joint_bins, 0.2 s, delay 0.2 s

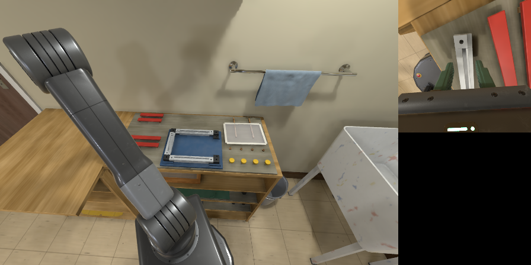R joints -26 46 94 0 40 158, 511 146 826, 0 0 -100, 74 -68 0, 40. Torso joints 443. Base. Camera -93 -29 1486, 65 -26 -72, -37 -93 0

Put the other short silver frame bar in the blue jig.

127 130 129 126 124 130 0 128 128 128 128
